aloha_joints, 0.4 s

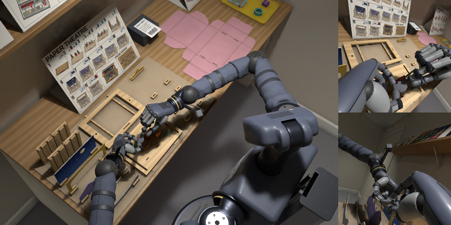R joints 71 46 -88 115 10 6 77, 464 45 1015, 7 79 -61, 36 55 75, 6, tips 15 32 125, 16 61 126, 6 44 74, -10 40 66, -21 39 60. L joints 83 60 -94 113 116 -32 40, 469 80 982, -39 -75 -53, -92 32 22, 4, tips 18 -33 107, 18 -59 108, 7 -45 64, -10 -42 58, -22 -41 52. Torso joints 663. Base. Camera 83 539 2194, 27 -45 -85, -80 -60 7
[1.455, 1.055, -1.644, 1.969, 2.026, -0.556, 0.694, 0.04, 0.018, -0.033, 0.107, 0.018, -0.059, 0.108, 0.007, -0.045, 0.064, -0.010, -0.042, 0.058, -0.022, -0.041, 0.052, 1.234, 0.812, -1.528, 2.006, 0.179, 0.107, 1.337, 0.06, 0.015, 0.032, 0.125, 0.016, 0.061, 0.126, 0.006, 0.044, 0.074, -0.010, 0.040, 0.066, -0.021, 0.039, 0.060, 0.663, 0.000, 0.000, 0.000]

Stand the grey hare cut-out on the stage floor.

[1.454, 1.055, -1.643, 1.968, 2.028, -0.556, 0.692, 0.00, 0.018, -0.036, 0.105, 0.019, -0.055, 0.106, 0.007, -0.045, 0.064, -0.010, -0.043, 0.058, -0.021, -0.041, 0.052, 1.191, 0.757, -1.511, 1.977, 0.168, 0.085, 1.313, 0.05, 0.014, 0.032, 0.124, 0.015, 0.062, 0.125, 0.006, 0.043, 0.074, -0.010, 0.040, 0.066, -0.021, 0.039, 0.060, 0.663, 0.000, 0.000, 0.000]
